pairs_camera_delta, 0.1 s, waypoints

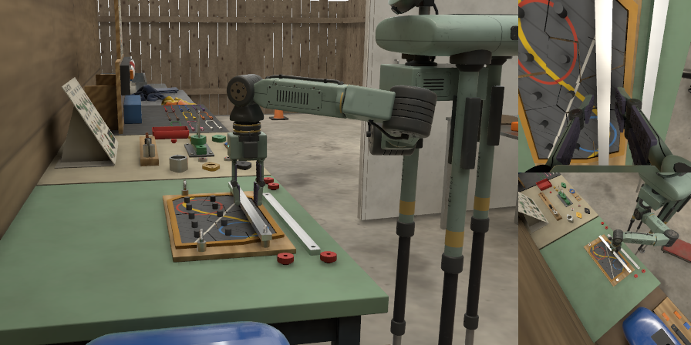R -27 55 1396, 0 97 23, 98 -5 19, 35. Base. Camera 428, 0 -97 -22

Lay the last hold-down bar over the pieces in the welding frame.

position x=+10 y=-21 z=-5 rotation rx=-0.2 ry=+0.1 rz=+0.2 grip=-1 | base forward=+0 left=+0 turn_left=+0.0
